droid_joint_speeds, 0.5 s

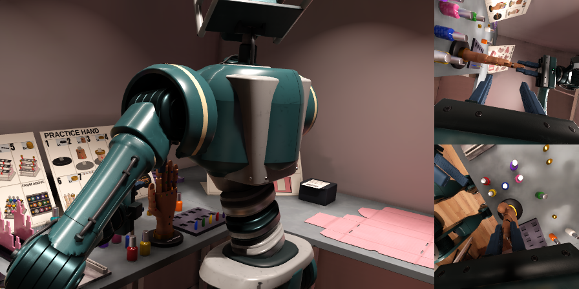R joints 108 31 -107 122 -81 76 9, 348 -83 230, 0 0 -100, 98 -21 0, 16. L joints -13 51 -36 130 137 -17 -19, 291 43 183, 38 -93 0, 0 0 100, 56. Torso joints 455. Base. Camera -479 772 527, 58 -79 -18, -79 -60 7

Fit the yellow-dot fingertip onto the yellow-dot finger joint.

[-0.02, 0.00, -0.02, 0.00, -0.03, -0.01, 0.01, 0.93, 0.00, 0.00, 0.00, 0.00, 0.00, 0.00, 0.00, 0.49, 0.000, 0.000, 0.000, 0.000]
